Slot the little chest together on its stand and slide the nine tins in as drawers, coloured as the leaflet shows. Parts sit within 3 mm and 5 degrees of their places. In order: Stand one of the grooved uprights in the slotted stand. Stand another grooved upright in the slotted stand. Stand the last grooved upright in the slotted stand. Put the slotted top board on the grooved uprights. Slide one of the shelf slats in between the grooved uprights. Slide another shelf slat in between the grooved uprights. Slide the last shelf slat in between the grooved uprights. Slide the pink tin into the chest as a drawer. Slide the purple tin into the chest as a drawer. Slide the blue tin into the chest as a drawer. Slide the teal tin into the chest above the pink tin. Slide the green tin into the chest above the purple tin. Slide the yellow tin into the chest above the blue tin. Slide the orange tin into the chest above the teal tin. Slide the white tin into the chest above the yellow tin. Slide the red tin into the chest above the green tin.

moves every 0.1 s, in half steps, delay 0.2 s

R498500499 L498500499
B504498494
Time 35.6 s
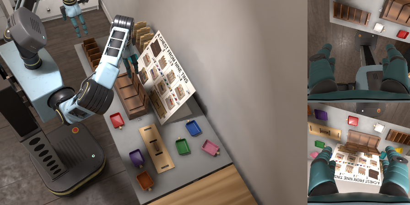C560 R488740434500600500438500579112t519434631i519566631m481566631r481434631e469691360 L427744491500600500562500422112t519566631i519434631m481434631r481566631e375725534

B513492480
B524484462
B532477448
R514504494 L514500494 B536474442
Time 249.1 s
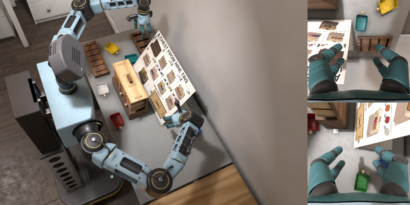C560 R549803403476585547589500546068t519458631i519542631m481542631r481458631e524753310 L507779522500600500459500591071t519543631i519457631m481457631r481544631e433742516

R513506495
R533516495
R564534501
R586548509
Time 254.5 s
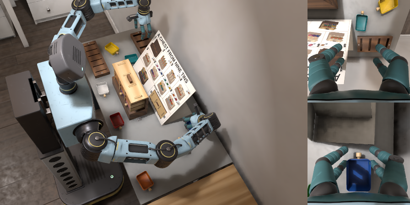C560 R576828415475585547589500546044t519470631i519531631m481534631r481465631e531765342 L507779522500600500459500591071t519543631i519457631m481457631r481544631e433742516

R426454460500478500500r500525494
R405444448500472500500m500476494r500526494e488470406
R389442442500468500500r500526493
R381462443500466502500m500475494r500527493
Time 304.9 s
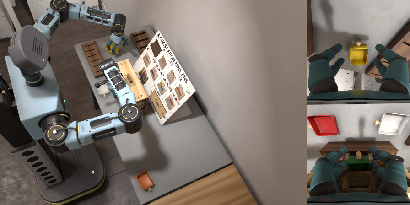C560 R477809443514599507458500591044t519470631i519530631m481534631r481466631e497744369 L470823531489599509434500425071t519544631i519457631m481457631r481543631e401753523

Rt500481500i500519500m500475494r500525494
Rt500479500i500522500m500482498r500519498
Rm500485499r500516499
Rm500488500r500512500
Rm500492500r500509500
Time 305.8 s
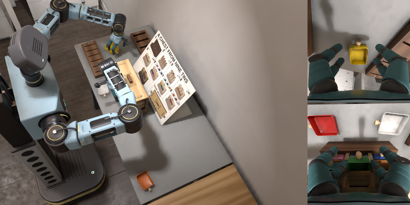C560 R477809443515599507458500591089t519448631i519553631m481535633r481465633e497743369 L470823531489599509434500425071t519544631i519457631m481457631r481543631e401753523

Rm500508500r500492500
Rm500512499r500488499
Rm500513499r500487499
hold
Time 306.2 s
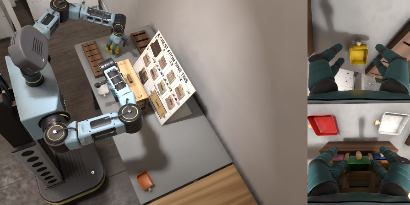C560 R477809443514599507458500591090t519447631i519553631m481539633r481461633e497744369 L470823531489599509434500425071t519544631i519457631m481457631r481543631e401753523

R498498496m500506499r500494499
R491498493
R481498488
R469500485
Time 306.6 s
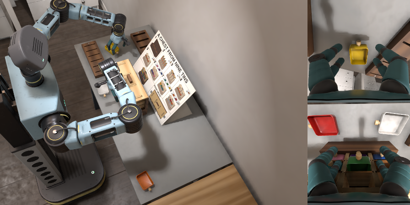C560 R477809443514599507458500591090t519447631i519553631m481551632r481449632e497744369 L470823531489599509434500425071t519544631i519457631m481457631r481543631e401753523

R466500482500500498500t500505500i500494500m500495500r500505500
R471502487502500496500t500511500i500488500m500489500r500511500
R483504490503500492500t500511500m500489500r500511500e497492506
R490506495505500487500t500511500i500489500m500489500r500511500e497488506
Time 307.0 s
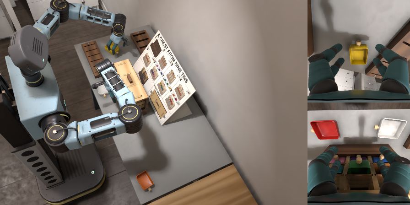C560 R473809441515599507458500591088t519448631i519552631m481552631r481448631e497743369 L470823531489599509434500425071t519544631i519457631m481457631r481543631e401753523

R496508496508500483500t500511500i500489500m500489500r500511500
R496510496508500479500t500511500i500488500m500489500r500511500
R498510496508500481500t500512500i500488500m500488500r500511500
R498506498506500485500t500512500i500488500m500488500r500512500
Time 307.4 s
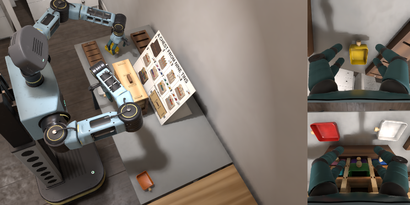C560 R471810440522597510458500591060t519462631i519538631m481539632r481461632e496742370 L470823531489599509434500425071t519544631i519457631m481457631r481543631e401753523

R500502498505500490500t500503499i500496499m500496499r500505499
R502500498503500494500t500511496i500483495m500483495r500518495
R502500498t500504499i500495499m500495499r500505499
R502500498t500511497i500484495m500484495r500516495
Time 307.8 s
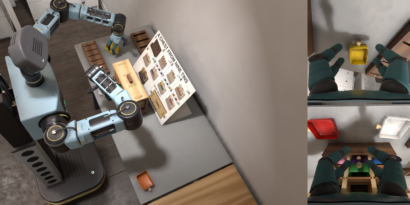C560 R471811440531594514458500591035t519475631i519526631m481527631r481473632e496741371 L470823531489599509434500425071t519544631i519457631m481457631r481543631e401753523

R502500500t500497502i500503502m500503502r500497502
R508500501t500497502m500504502
R514500503
R519498506
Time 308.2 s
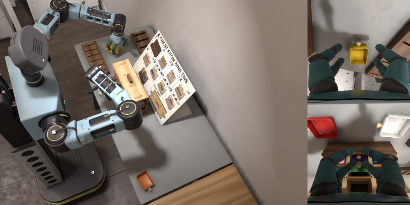C560 R471811440532594514458500591015t519483629i519515628m481515628r481485628e496741371 L470823531489599509434500425071t519544631i519457631m481457631r481543631e401753523

R523498509
R523498509
R521498508
R515498506
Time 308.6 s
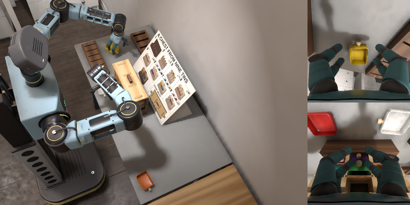C560 R474811442532594514458500591026t519479631i519521631m481521631r481479631e496741371 L470823531489599509434500425071t519544631i519457631m481457631r481543631e401753523

R512498503
hold
hold
hold
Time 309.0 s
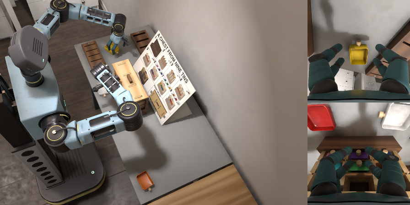C560 R478811443532594514458500591026t519479631i519521631m481521631r481479631e496742371 L470823531489599509434500425071t519544631i519457631m481457631r481543631e401753523

hold
R489500493
R477498488
R470498483500498500500
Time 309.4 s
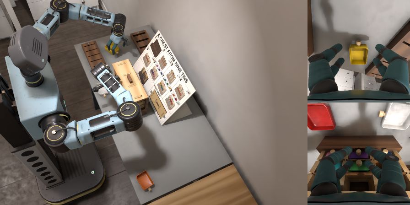C560 R478811443532594514458500591026t519479631i519521631m481521631r481479631e496742370 L470823531489599509434500425071t519544631i519457631m481457631r481543631e401753523

R470498477498496500500t500494500i500506500m500506500r500494500
R472502461492486499500t500482500i500518500m500518500r500482500
R474506443484472500500t500480500i500520500m500520500r500480500e504486478
R484510424474456499500
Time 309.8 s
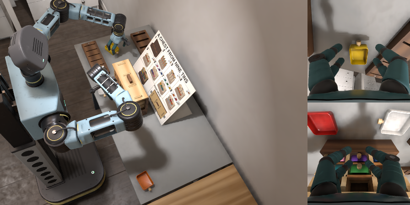C560 R473811441532594514457501590033t519475631i519524631m481524631r481476631e496741370 L470823531489599509434500425071t519544631i519457631m481457631r481543631e401753523

R498514409466444500500
R513516401462438502500
R525516400461434504500i500502500
R540512406461434506500
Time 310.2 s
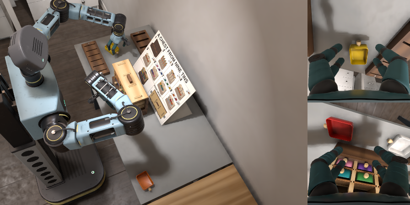C560 R471813428529595508435514575067t519458631i519541631m481541631r481459631e497739365 L470823531489599509434500425071t519544631i519457631m481457631r481543631e401753523

R551508413461432508500
R565502420463432510500
R574498425463432512500
R582494430464432512500e491486431
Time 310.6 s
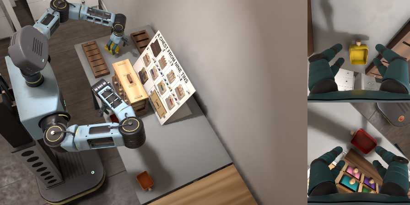C560 R479815412525597498411524540069t519458631i519542631m481542631r481458631e499737352 L470823531489599509434500425071t519544631i519457631m481457631r481543631e401753523

R584492432464432514500e488484442
R584492432466432517500
R583490434468432517500
R577490440472438517500
